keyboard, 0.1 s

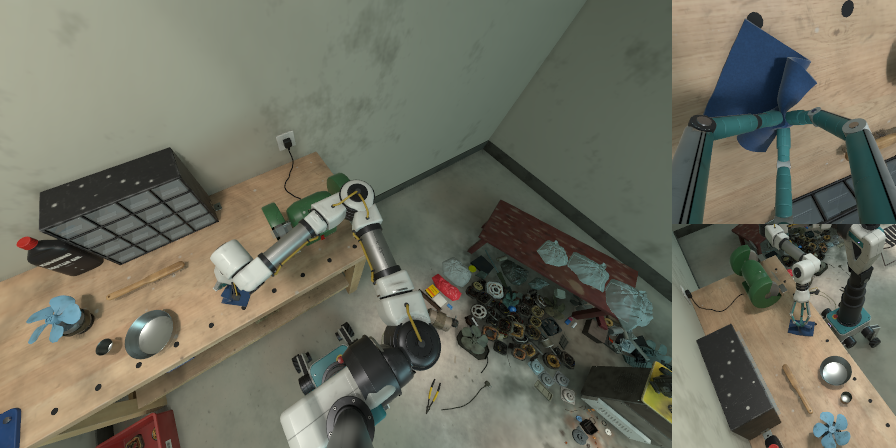R -380 835 233, -40 92 6, -91 -40 11, 4, tips 0 -8 199, 6 4 200, -9 4 199. Camera 1787, 0 87 49, 100 0 0

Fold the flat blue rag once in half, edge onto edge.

> d5 f8 s1 j3 z33
